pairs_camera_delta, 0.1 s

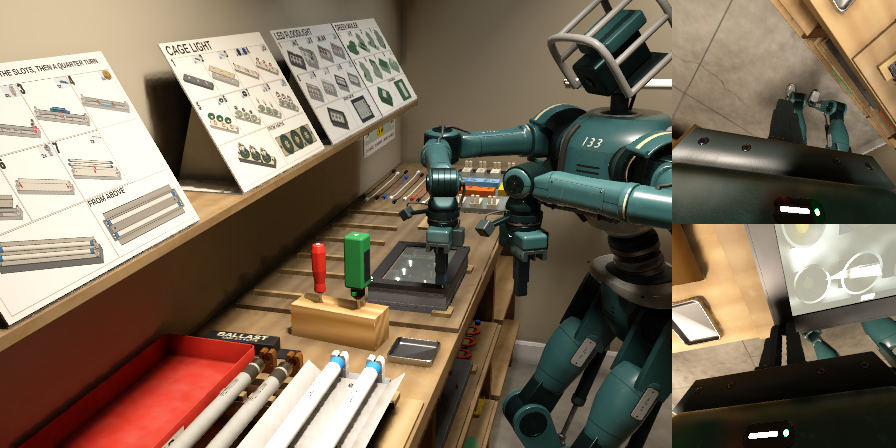R 225 115 1618, 2 96 28, 32 -27 91, 8. L 346 122 1422, 3 96 28, -19 -27 94, 0. Base. Camera 675, -2 -96 -29

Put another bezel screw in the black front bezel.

R: position x=+1 y=+2 z=+1 rotation rx=+0.4 ry=+0.0 rz=-0.2 grip=-8 | L: position x=+0 y=+0 z=+0 | base forward=+0 left=+0 turn_left=+0.0
